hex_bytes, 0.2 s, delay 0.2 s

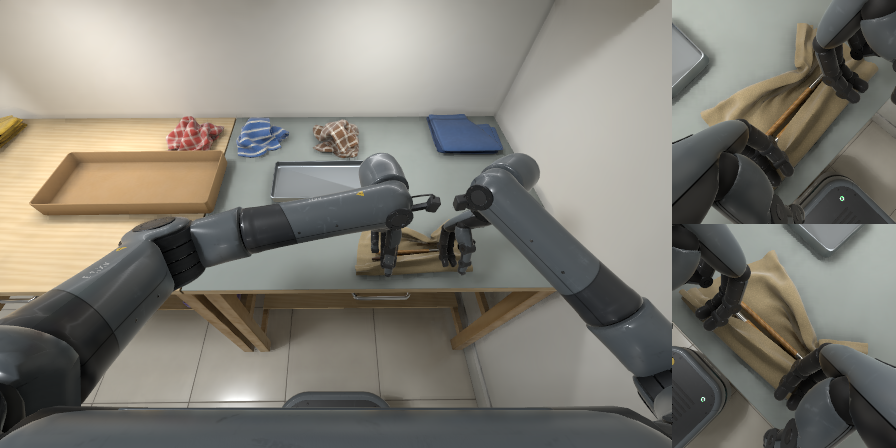R 263 563 295, 0 74 -67, -19 66 73, 30, tips 17 24 124, 26 70 125, 6 70 125, -13 40 67. L 116 564 292, 0 74 -67, -19 -66 -73, 30, tips 17 -24 123, 26 -70 125, 6 -70 125, -13 -40 66. Base. Head 0 54. Camera 629, 0 81 58, 100 0 0

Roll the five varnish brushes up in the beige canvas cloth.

7EE83484782F8097FEAFB8008008008008008008008008008008008007F87C98467D38087FFB0C800800800800800800800800800800800800800800800800800
